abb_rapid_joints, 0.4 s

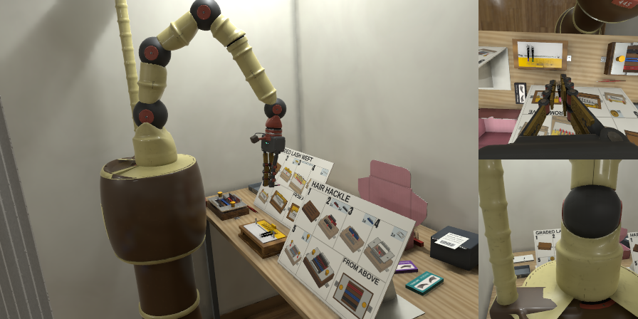R joints 13 12 36 105 -8 35 -23, 447 -118 202, -15 -5 -99, -29 96 0, 10. Torso joints 343. Base. Camera 93 -1473 662, 17 95 -25, 98 -20 -9
MoveAbsJ [13.1,12.3,36.5,104.5,-7.8,34.7,-23.2], vmax, fine, tool0;
g_MoveTo 10.5;
Set_torso [342.8];
Set_base [0.0,0.0,0.0];

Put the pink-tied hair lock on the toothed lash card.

MoveAbsJ [25.1,16.6,41.4,104.3,-13.6,26.1,-22.2], vmax, fine, tool0;
g_MoveTo 0.0;
Set_base [0.1,0.3,0.0];
